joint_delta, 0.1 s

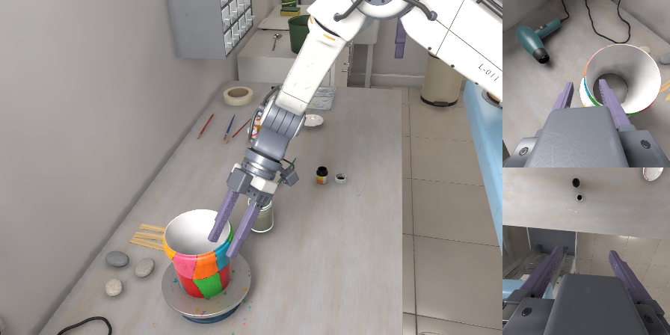R joints 38 0 129 0 51 -38, 504 -358 369, 0 0 -100, 0 -100 0, 80. L joints -21 51 101 -69 42 135, 777 156 185, 34 54 -77, 82 -57 -4, 44. Torso joints 787. Camera 547 680 738, 25 -78 -57, -96 -26 -6

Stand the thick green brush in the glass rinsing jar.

L483456526538501459500
